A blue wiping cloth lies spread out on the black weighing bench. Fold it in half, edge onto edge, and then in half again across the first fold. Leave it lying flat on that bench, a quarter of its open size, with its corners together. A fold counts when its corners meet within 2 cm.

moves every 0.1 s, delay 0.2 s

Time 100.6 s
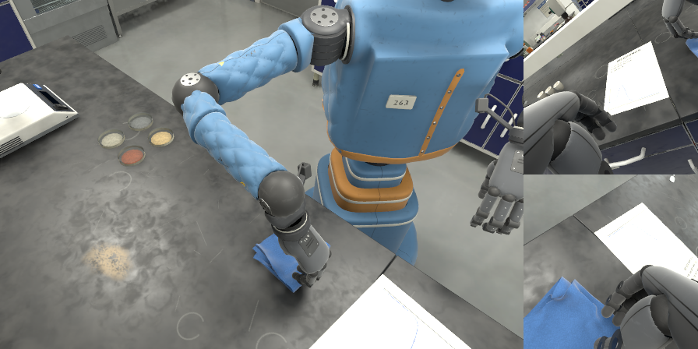C548 R513668346474593527576537446024t516526624i525567625m506567625r486567621e462614407 L602646360500600500541500591060t517491624i527415625m506415624r484415621e690613385

R499497505499509500500t500485500i501515500m500515500r499515500e497496504
R499497506499513500500t500482500i502517500m500517500r499516500
R498496507498515500500t500485500i501514500m500514500r499514500
R498497508498517500500
R498496508498518500500
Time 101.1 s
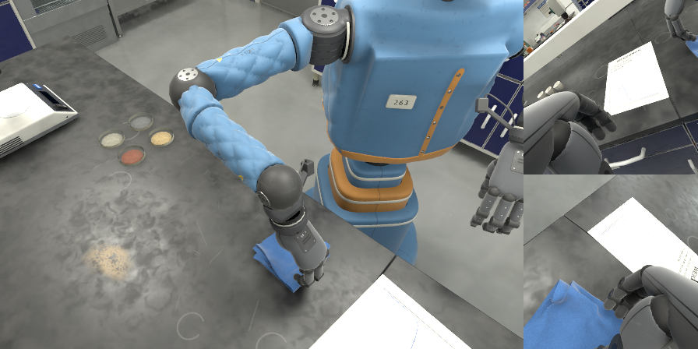C548 R512668348478593529568536436053t516512624i527582625m506582625r484582622e460613410 L602646360500600500541500591060t517491624i527415625m506415624r484415621e690613385

R498496509498518500500
R498497509498518500500
R498498508498518500500
R497497508498518500500
R498497508498518500500
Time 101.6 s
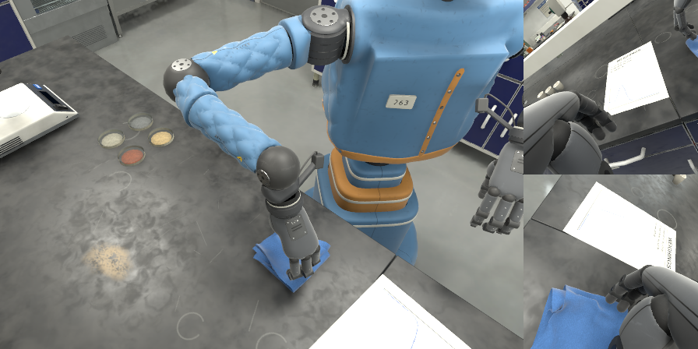C548 R511667352488594531543533416070t516503624i528590625m506590625r484590621e457612417 L602646360500600501541500591060t517491624i527415625m506415624r484415621e690613385

R498498508498518501500
R498498508498517501500
R498498508498517500500
R498498508498518500500
R498499508498518500500
